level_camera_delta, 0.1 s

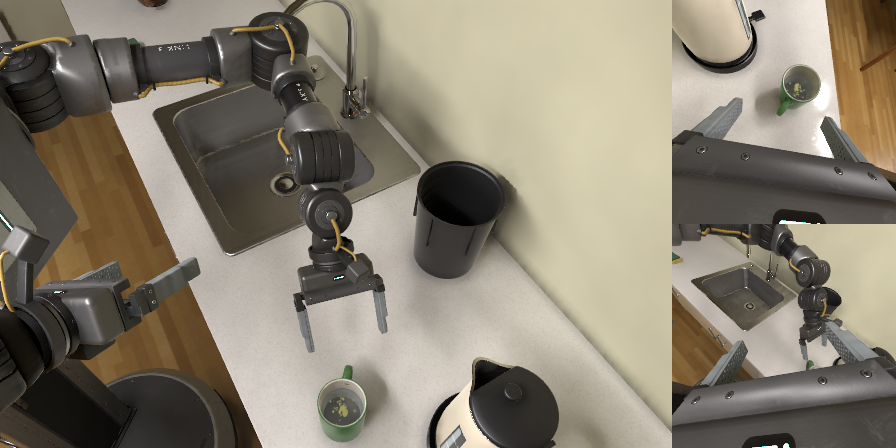R -215 504 313, 40 50 77, 89 -40 -21, 110. L 12 779 365, 16 79 -59, -96 -1 -27, 110. Camera 1846, 0 80 60, 100 1 0

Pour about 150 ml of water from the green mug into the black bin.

R500500501 L489521479502502500500
